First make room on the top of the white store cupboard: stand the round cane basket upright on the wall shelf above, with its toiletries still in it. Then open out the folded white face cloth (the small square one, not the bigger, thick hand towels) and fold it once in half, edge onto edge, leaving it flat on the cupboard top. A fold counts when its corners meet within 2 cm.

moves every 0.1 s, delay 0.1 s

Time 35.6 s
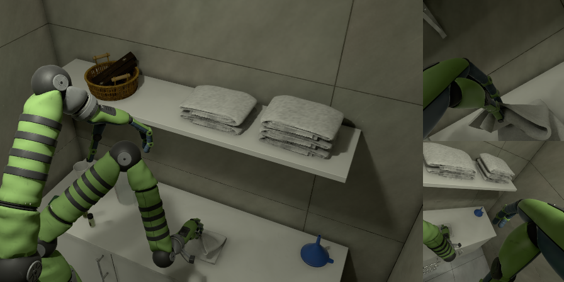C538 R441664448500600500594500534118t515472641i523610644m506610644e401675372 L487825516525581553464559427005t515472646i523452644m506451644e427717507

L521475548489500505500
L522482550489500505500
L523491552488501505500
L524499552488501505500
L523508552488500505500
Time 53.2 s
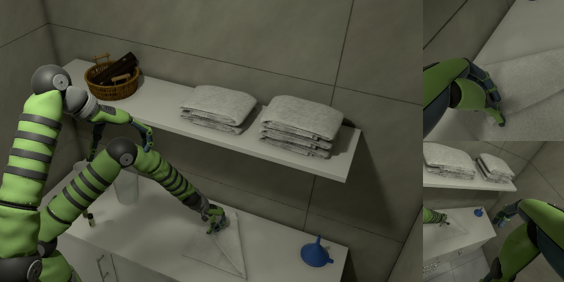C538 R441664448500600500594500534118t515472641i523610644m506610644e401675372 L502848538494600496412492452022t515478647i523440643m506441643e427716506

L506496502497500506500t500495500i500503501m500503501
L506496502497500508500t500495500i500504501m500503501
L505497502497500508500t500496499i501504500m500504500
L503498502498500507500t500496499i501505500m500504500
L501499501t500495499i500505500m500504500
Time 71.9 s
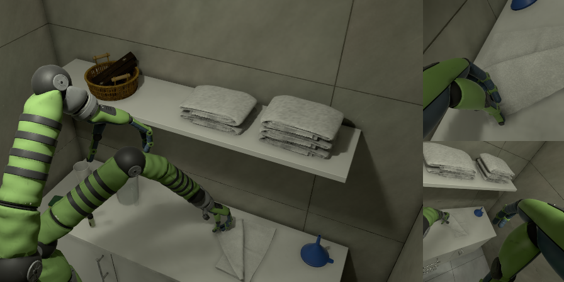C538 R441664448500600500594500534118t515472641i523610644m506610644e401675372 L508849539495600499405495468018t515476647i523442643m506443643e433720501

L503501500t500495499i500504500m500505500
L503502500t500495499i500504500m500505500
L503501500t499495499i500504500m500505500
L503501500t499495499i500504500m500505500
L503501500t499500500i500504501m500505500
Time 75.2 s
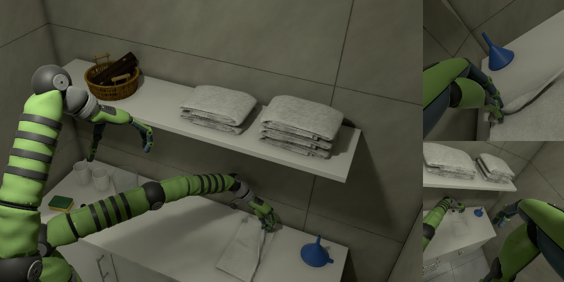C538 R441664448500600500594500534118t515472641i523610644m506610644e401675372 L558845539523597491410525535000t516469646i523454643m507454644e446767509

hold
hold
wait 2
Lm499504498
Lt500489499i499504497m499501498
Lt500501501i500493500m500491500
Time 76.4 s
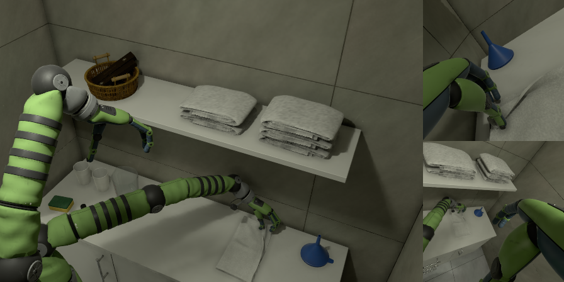C538 R441664448500600500594500534118t515472641i523610644m506610644e401675372 L558846539524597491410525536035t515484647i523434644m506434644e445772510

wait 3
Lt500502500
Lt501501500
L500490499
L502477498t501500500
L499466496500499500500t500499500
L492462493500497500500t500498500
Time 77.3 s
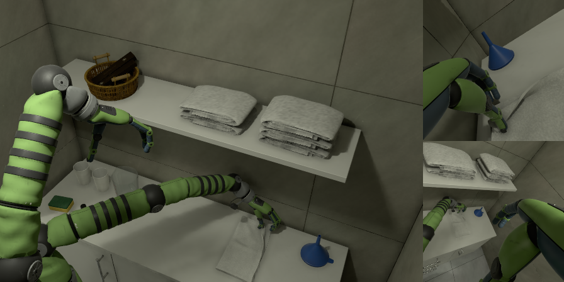C538 R441665448500600500594500534118t515472641i523610644m506610644e401675372 L558844539523597491410525536039t515488646i523434643m506433644e445771510

L480466490500495500500t500497500
L469473488500494499500e485420495
L461479486500493500500e479424498
L454481484500492500500
L446480482500491501500
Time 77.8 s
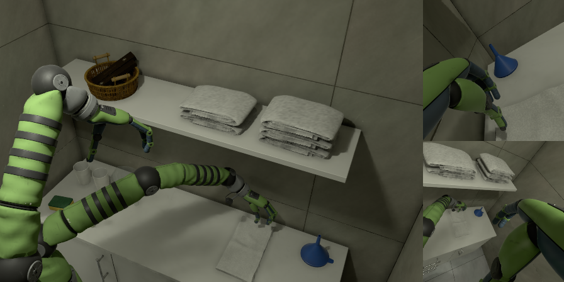C538 R441664448500600500594500534118t515472641i523610644m506610644e401675372 L551832536525596492408526530036t515485646i523434643m506433644e442744507

L439478480500489500500
L434477479500489500500
L432477478499488501500
L432478478499488501500
L433478478500488501500
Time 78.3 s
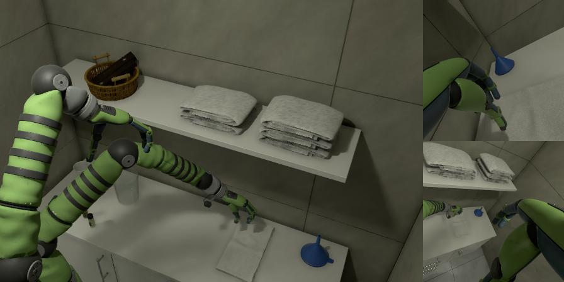C538 R441664448500600500594500534118t515472641i523610644m506610644e401675372 L528823530527596496405527516036t515485647i523434643m506433644e424715509

L433478478500488501500
L444481482500491501500
L463488488500494501500
L483495494
hold
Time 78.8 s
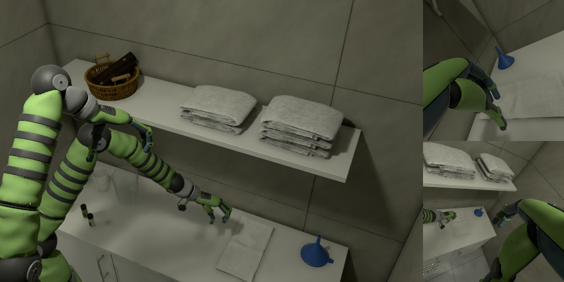C538 R441664448500600500594500534118t515472641i523610644m506610644e401675372 L504816523527596500404527502036t515485647i523434643m506433644e407697505

hold
hold
hold
hold
hold
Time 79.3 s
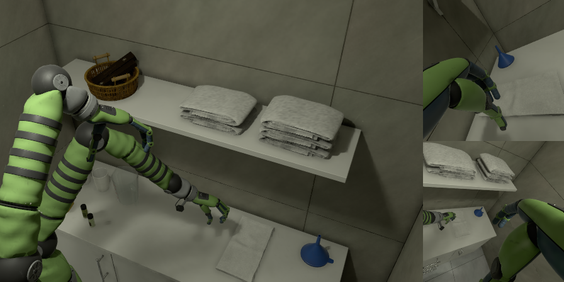C538 R441664448500600500594500534118t515472641i523610644m506610644e401675372 L503816522526596500404526501036t515485647i523434643m506433644e406696504

hold
hold
hold
hold
hold
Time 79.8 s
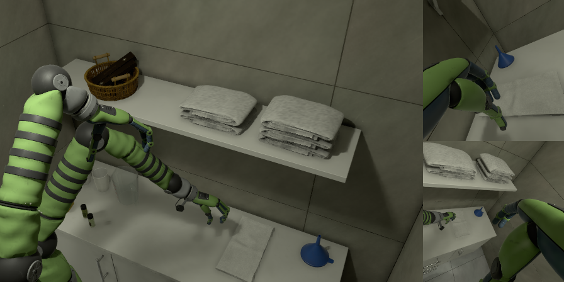C538 R441664448500600500594500534118t515472641i523610644m506610644e401675372 L503816522526597500404526501036t515485647i523434643m506433644e406696504

done
